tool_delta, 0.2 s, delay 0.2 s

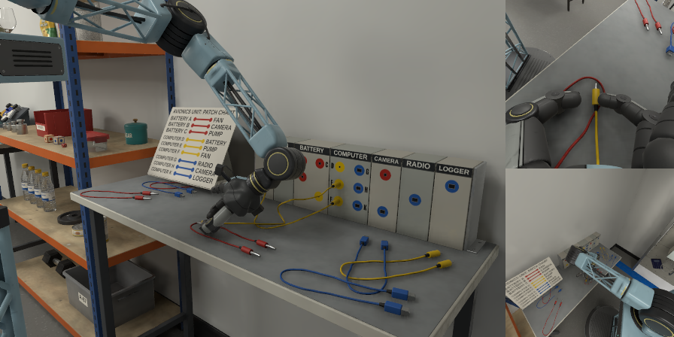R -127 393 1007, -73 63 26, 19 -18 97, 24, tips 0 -25 158, 30 125 157, 0 22 160, -30 125 157. Base. Camera 412, 0 24 97, 100 1 0

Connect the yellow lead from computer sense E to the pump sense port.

R493512506500500500500t500500500i500500500m500500500 B500500500
